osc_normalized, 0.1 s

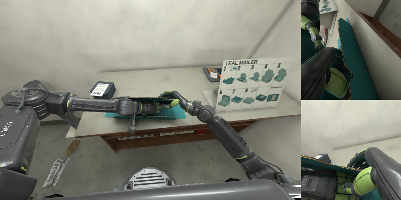R 458 -93 926, 15 89 -44, 96 -2 28, 33, tips 15 23 124, 21 71 125, 4 71 125, -13 72 121, -28 73 109. L 458 -26 835, 51 -1 -86, -3 100 -3, 96, tips 15 13 122, 21 -104 124, 4 -106 126, -13 -107 122, -28 -104 102. Base. Head -4 49. Camera 98 -6 1351, 66 -4 -75, -7 -100 0

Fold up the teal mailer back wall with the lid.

[0.007, -0.003, 0.001, 0.000, 0.007, 0.001, 0.31, 0.000, 0.000, 0.000, 0.000, 0.000, 0.000, 0.000, 0.000, 0.000, 0.000, 0.000, 0.000, 0.001, 0.006, 0.007, 0.000, 0.000, 0.000, 0.000, 0.000, 0.000, -0.84, 0.000, 0.000, -0.006, 0.000, 0.000, 0.000, 0.000, 0.000, 0.000, 0.000, 0.000, 0.000, 0.000, 0.000, 0.000, 0.000, 0.000, 0.000, 0.000, 0.000]
